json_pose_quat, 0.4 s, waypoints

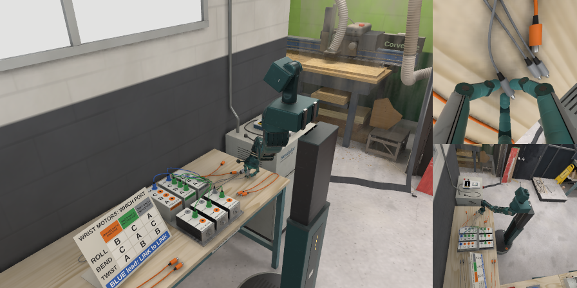R 439 -337 25, 24 -7 -97, 23 -97 13, 19, tips 0 -17 151, 16 9 151, -16 9 151. Base. Camera -559 1183 1252, 56 -67 -48, -78 -63 -2
{"arm": {"position": [0.439, -0.337, 0.025], "rotation": [0.051, 0.985, 0.121, 0.115], "gripper": 0.019, "thumb": [0.000, -0.017, 0.151], "index": [0.016, 0.009, 0.151], "middle": [-0.016, 0.009, 0.151]}, "base": [0.000, 0.000, 0.000]}

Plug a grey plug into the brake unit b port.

{"arm": {"position": [0.434, -0.350, 0.023], "rotation": [0.055, 0.984, 0.116, 0.120], "gripper": 0.005, "thumb": [0.001, -0.017, 0.151], "index": [0.007, 0.006, 0.148], "middle": [-0.010, 0.009, 0.149]}}
